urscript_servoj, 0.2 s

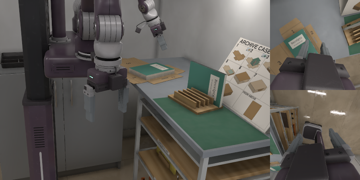R joints 88 22 2 132 0 23 -25, 70 -486 183, 0 0 -100, -89 -45 0, 94. L joints 14 15 26 118 -67 -11 40, 455 244 178, 46 -7 -89, -25 -97 -5, 43. Torso joints 791. Base. Camera -29 -1225 552, 21 90 -38, 98 -21 5
servoj([1.5378, 0.3869, 0.0402, 2.3094, -0.0032, 0.4015, -0.4315]) # right
rq_move(0) # right
servoj([0.2427, 0.2552, 0.4617, 2.0527, -1.1636, -0.1979, 0.6908]) # left
rq_move(137) # left
set_torso([0.791])
set_base([0.000, 0.000, 0.0000])

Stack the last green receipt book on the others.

servoj([1.5377, 0.3877, 0.0400, 2.3084, -0.0022, 0.4031, -0.4323]) # right
servoj([0.1074, 0.2395, 0.4600, 2.0161, -1.1588, -0.0895, 0.6460]) # left
set_base([0.000, 0.000, 0.0001])
